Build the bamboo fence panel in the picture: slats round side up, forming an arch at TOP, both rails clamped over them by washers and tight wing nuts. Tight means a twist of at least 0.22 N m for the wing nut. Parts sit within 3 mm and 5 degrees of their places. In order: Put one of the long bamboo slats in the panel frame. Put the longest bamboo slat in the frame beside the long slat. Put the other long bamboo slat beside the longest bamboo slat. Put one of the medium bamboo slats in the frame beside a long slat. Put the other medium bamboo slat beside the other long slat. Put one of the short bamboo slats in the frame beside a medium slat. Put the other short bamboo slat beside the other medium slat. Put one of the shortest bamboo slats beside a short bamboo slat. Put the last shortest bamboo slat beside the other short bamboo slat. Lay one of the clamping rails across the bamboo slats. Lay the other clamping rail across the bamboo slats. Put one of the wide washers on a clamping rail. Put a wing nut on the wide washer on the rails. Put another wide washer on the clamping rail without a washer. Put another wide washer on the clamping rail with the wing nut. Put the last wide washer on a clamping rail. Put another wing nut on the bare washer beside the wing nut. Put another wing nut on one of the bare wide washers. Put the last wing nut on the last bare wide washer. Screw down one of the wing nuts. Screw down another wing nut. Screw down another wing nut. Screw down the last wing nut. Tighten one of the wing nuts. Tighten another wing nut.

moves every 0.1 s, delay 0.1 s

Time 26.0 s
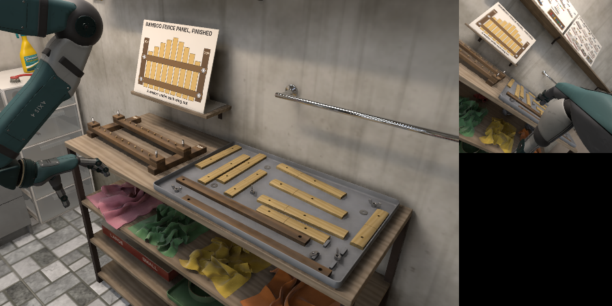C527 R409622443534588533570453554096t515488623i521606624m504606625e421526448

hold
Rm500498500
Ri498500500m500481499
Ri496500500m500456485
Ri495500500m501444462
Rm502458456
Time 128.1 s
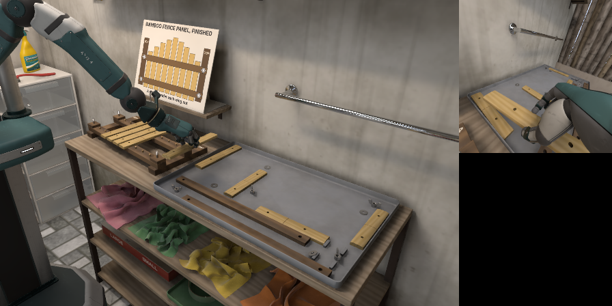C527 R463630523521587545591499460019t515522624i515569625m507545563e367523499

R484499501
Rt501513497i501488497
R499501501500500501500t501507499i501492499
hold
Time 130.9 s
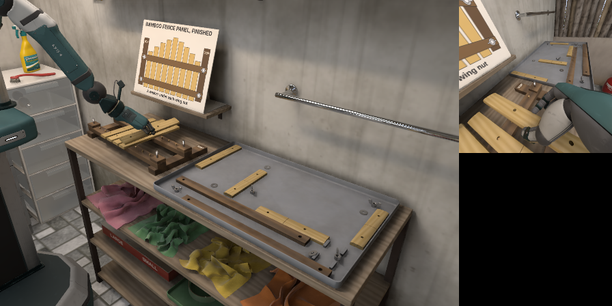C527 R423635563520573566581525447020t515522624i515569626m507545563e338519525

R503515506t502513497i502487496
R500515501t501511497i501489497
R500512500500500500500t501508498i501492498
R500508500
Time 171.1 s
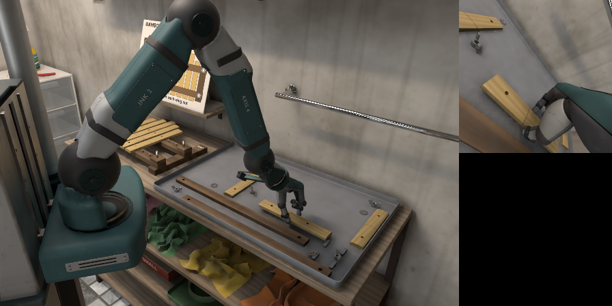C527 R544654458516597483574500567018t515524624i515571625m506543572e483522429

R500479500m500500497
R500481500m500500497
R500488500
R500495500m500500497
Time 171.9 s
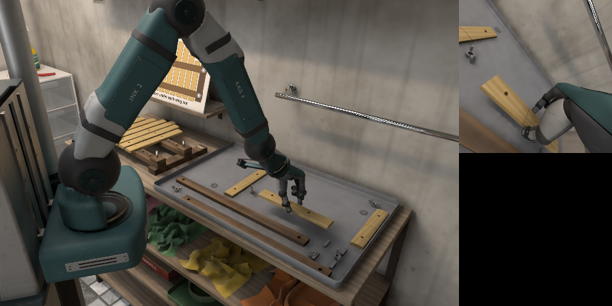C527 R544645458516597483574500567018t515524624i516571626m506543566e476517426

R467472525499489497500
R456475534499484496500t500509498i500491498m500501499
R450480540499481495500t501511498i501489497
R448484543499480495500t501512498i501487497
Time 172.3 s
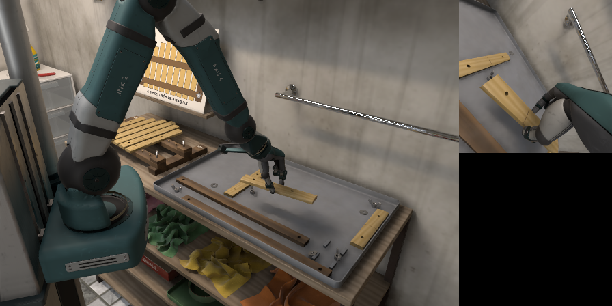C527 R530634469524596485561497580018t515524624i515571625m506544563e464510425

R446488544500479495500t501514497i502486497
R446490544500479495500t501517496i502485496
R445491544500478495500t501518495i502483495
R444492545500478495500
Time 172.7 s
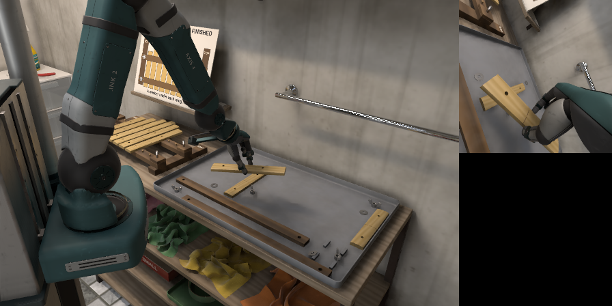C527 R509629486534594493534494594018t515524624i515570625m506544563e452506426

R444493546501478495500
R444495545502478495500
R444496545502478495500
R444496545502479495500
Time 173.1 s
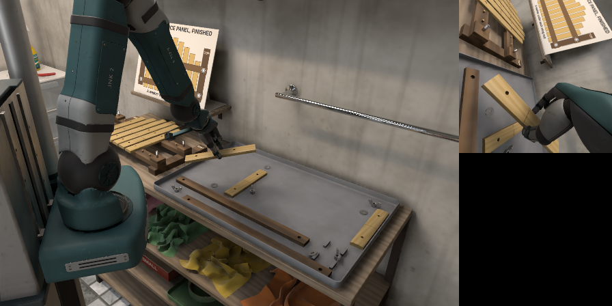C527 R488626503542590506504492600018t515525624i515570625m506544563e445505428

R443496545502479495500
R443497544503480495500
R444498544503481495500
R444498544504481495500
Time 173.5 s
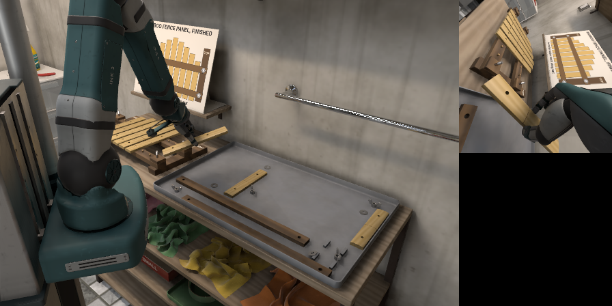C527 R467624521545587521474490596018t515525624i515570625m506544563e441507434

R444498544504482495500
R443498544504483495500
R444499543504484496500
R446500542504485496500
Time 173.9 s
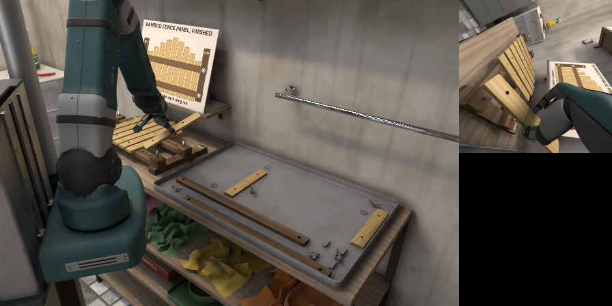C527 R445623539545582536451489586018t515525624i515570625m506544563e436510443

R453500537504487496500
R463502529504490497500
R478513517503494498500
R492524507
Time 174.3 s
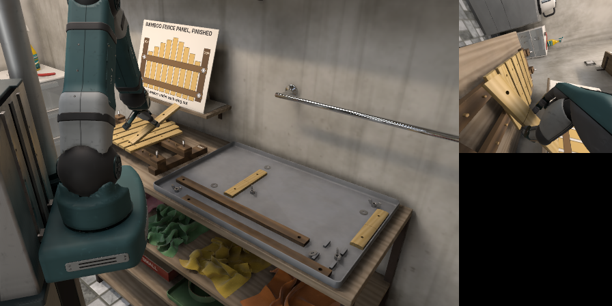C527 R430623552543578546438488578018t515525624i515570625m506544563e430515451

R499527503
R501522502501500500500t500512497i502488497m500501499
R502515502t499507499i501493499
R502510502501500499500
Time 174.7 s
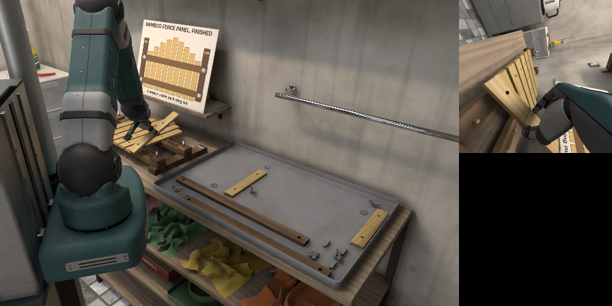C527 R429633555543577548437488576018t515525624i515570625m506545563e429521459

R503509503501500499500t500507499
R504510504501500499500
R504511504501500499500
R503511504
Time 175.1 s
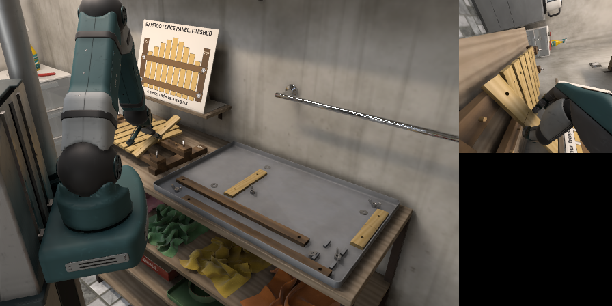C527 R430637556544576549436488576019t514524624i515571625m506545562e430524463

R502511504
R502510504
R502509503
R502507502501500499500
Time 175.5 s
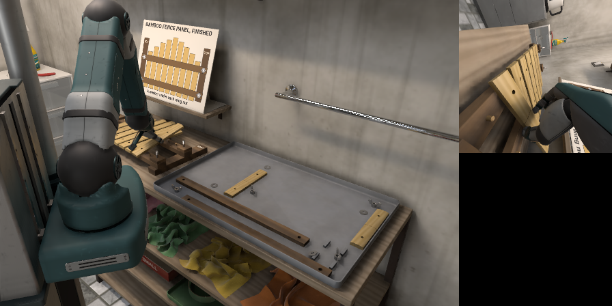C527 R431642558544575549437488576019t514524624i515570625m506545562e430527467

R501504501
hold
hold
hold
R501499499
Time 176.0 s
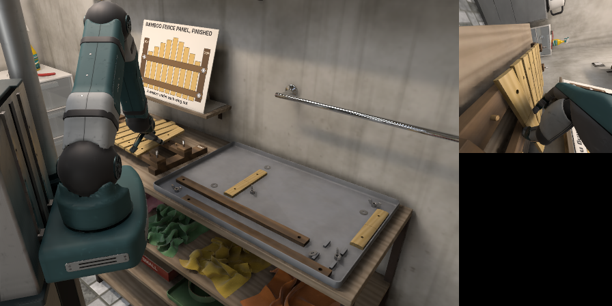C527 R431643558545574550436488576019t514524624i515570625m506545562e430529468

R501498498
R501500499
R500502500
R500504501
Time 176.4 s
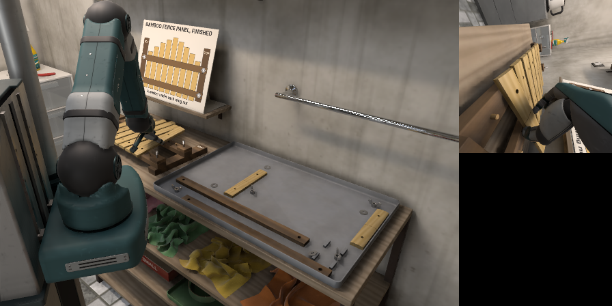C527 R431643558545574550436488576019t514524624i515570625m506545562e430529468

R500503501
R501503500t502508498
R501503500
R501503500
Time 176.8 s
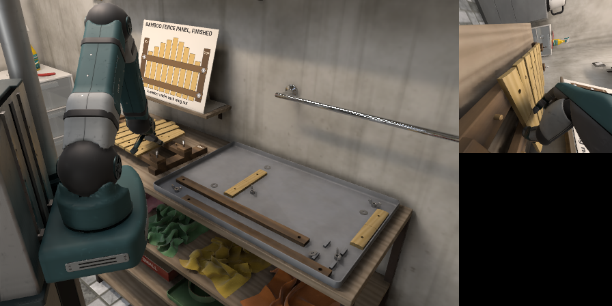C527 R431645558545574549436488576019t514524624i515570625m506545562e430530469

R500502500501500500500
hold
hold
R500500500
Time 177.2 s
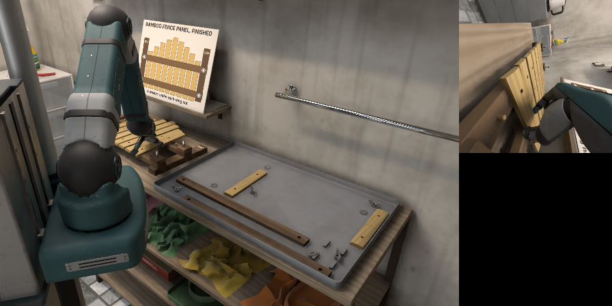C527 R431646558545574550436487576019t515524624i515570625m506545562e430530469

R499501501
hold
R500501501t501510498i501491498
R501501500t502513498i502490498
R502501499t502509499i501494499
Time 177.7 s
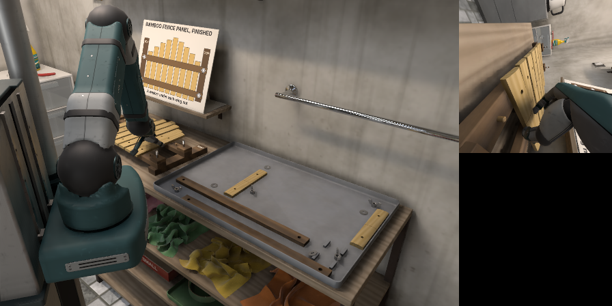C527 R431646559545574550436487576019t514523624i515570625m506545562e430531470

Rt502511498i501492498
R501501500t502512497i501489497
Rt501510498i501491498
Rt501508499i501493499
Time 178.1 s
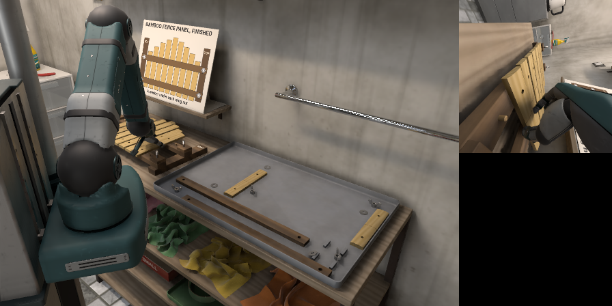C527 R431646559545574550436487576019t515524624i515570625m506545562e430531470

hold
Rt501508498
Rt501506499i501495499
Rt500502500i500498500
R500501500t500499500i500501500
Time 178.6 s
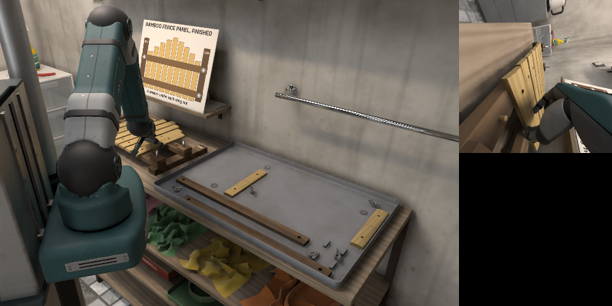C527 R431646559545574550436487576019t515524624i515571625m506545562e430531470

Rt500497500i500503500
Rt500496500i500505500
hold
hold
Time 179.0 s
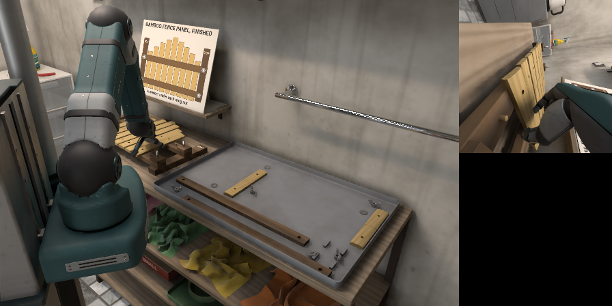C527 R431646558545574550436487576023t514520625i515571625m506545562e430531470

Ri500505501
hold
Ri500506501
hold
Ri501507500
Ri501508500
hold
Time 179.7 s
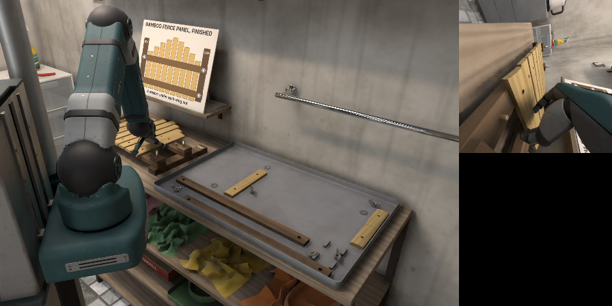C527 R432646558545574550436487576025t514519625i515573625m506545562e430531470

Ri500508501
Ri500508501
Ri500509501
R499500502
R499499502
R499496502i500510501
R499493501
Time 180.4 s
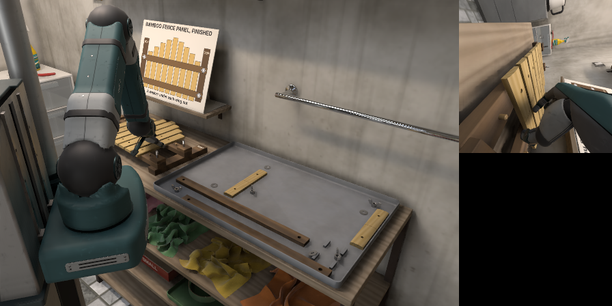C527 R432646558545574550436487576026t514519625i515574625m506545562e430531470

R499487498t500499500i500505501m500500501
R500480493i500495500m500499505
R501473490t501499500i500493500m500499506
R501473489t501500500m500500506
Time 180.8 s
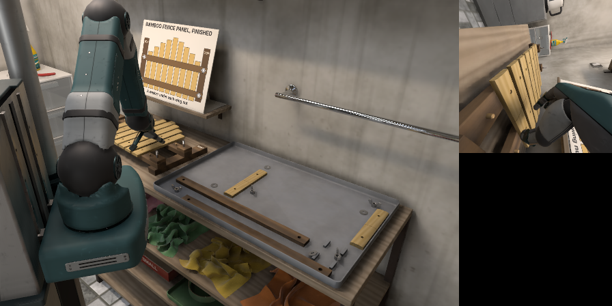C527 R431640557545574550436487576029t514518625i515579626m506545565e430527466

R501478491m500500506
R501485494m500500505
R501493497m500499504
hold
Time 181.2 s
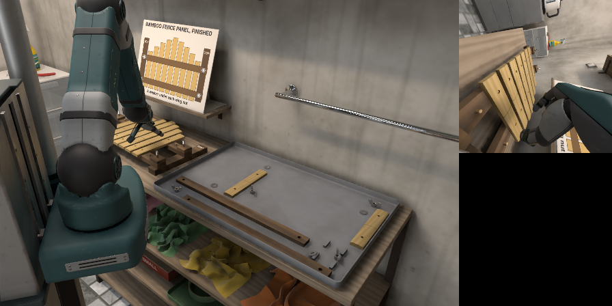C527 R432632554545574550436487576027t515518625i515576626m506544572e430520459

R500500500
Rm500500501
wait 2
R515499504499504502500t500505500i500494500
R531499507499509505500
R549500501499515509500t500506500i500493500
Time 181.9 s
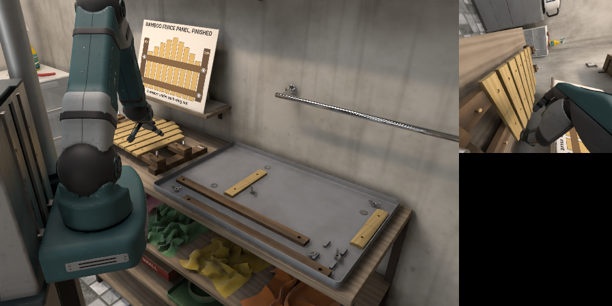C527 R433631554545575549438487577025t515519625i515575626m506544574e431520459

R560500490500520512500t500505500i500493500
R566499481501522514500t500505500i500493500
R566499477501523514500t500505500i500493500
R565500474501523514500t500506500i500493500
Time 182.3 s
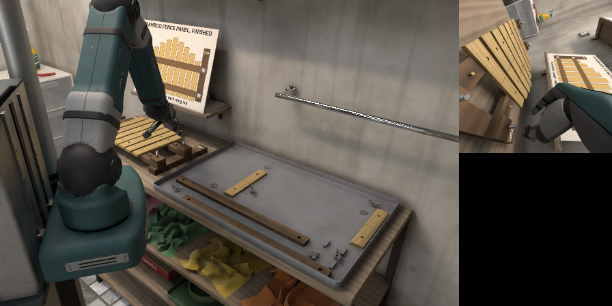C527 R456632551544582537462479590014t515525625i515566626m506544574e439520457

R565500472502524514500t500505500i501493500
R565501469503524514500t500505499i501494499
R565501468504525514500t500506499
R564501466504525514500t500505500
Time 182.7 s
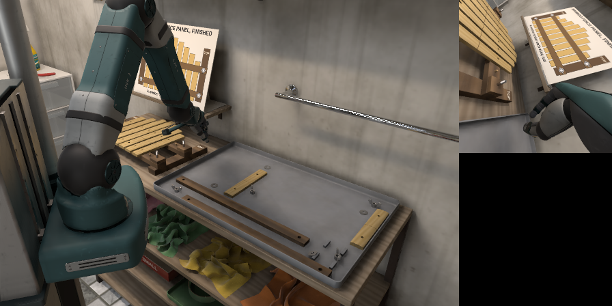C527 R481632540536590526499473596004t515531625i516558626m506544574e449518453

R564501465505525513500
R564502464506525512500t500499500
R563502463506525512500t500504499i500495499m500500499
R562503462507525512500t500501500i500501500m499500500
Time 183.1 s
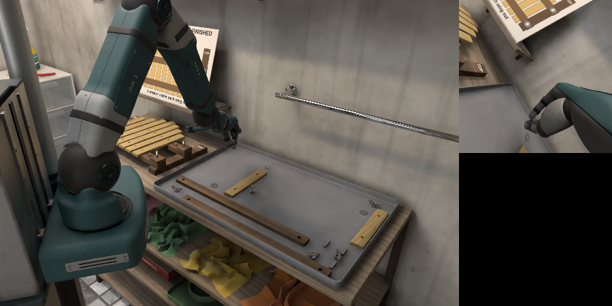C527 R506633527526594522538469587000t516536625i516556625m506544574e459518448

R562503461507525512500t500505499i500497499m500500499
R561503460508525511500t500509498i501494498m500500497
R560503459509525511500t500510497i501491497
R560504457509525510500i501494498m500500497
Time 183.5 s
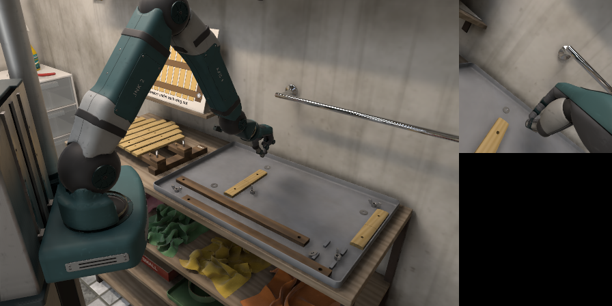C527 R529634513517596524570471565000t516540624i517553624m506544573e468519443

R559505457509524510500t500497501i500504501m500500502
R558505456510524509500i499504501
R558505456511524508500
R556507454511524508500m500500502
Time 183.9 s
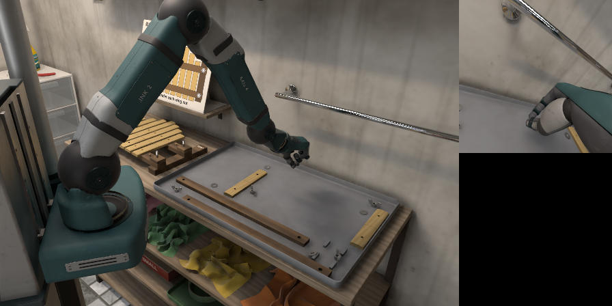C527 R553636497512594532592477533000t515540624i517555625m506544573e478523438

R555508454511523507500t500499500
R554508452511523507500
R552509451512523506500
R549512449512522506500
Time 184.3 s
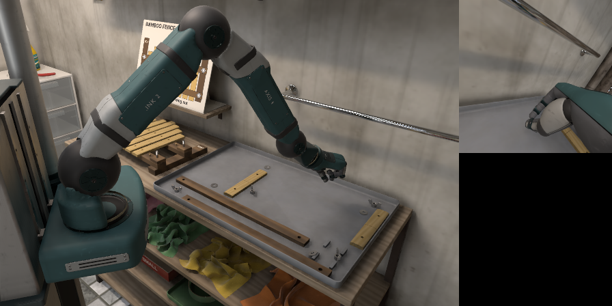C527 R572638482513590541599484503000t515538624i516556625m506544574e489529432

R545515448511521505500
R536517451510519504500
R525517456508516503500
R512516465505511502500
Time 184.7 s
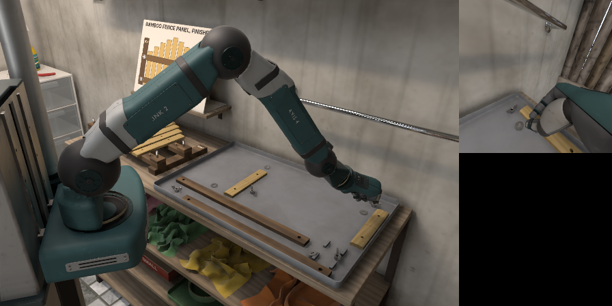C527 R592643463520584550595495471000t515538624i516556625m506544574e498537425

R502514475502506501500
R498509486501503500500
hold
hold
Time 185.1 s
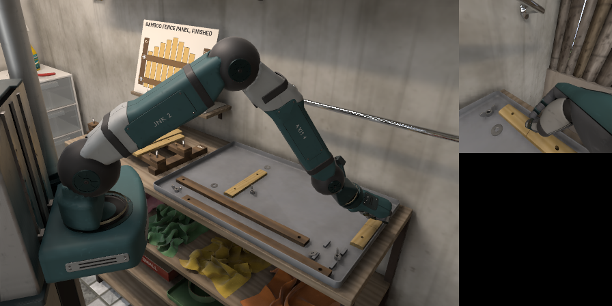C527 R596649451525581553590500457000t515538624i516556625m506544574e502540421

hold
R501507499
R501514499
R501516499
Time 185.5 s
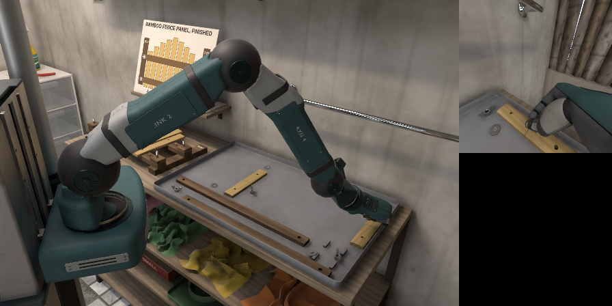C527 R596651451525581553590500457000t515538624i516556625m506544574e502541421

R501511499
R500507499
R499504500
R497504503
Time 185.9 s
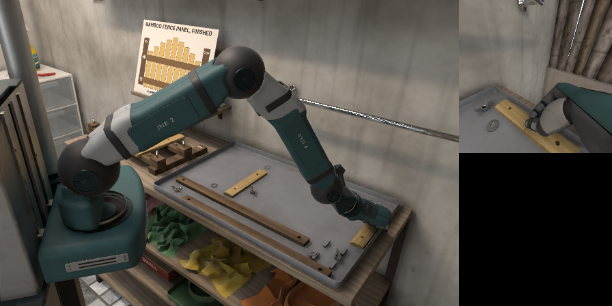C527 R596655450525581553590500457000t517538624i516556625m506544574e504544421

R493504505501500499500t498499500
R491504507502500499500
R491504507t497498501
R491504508501500500500t498498500
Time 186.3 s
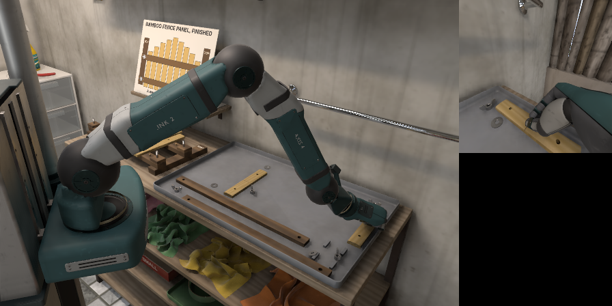C527 R594655452527579554590499457000t516539624i516556625m506544574e504543422

R491504507502500500500t499502499i501496499m500500498
R493502506t499505498i501493498m500500497
R497499503m500500497
R499495501t500504499i501495498m500500497
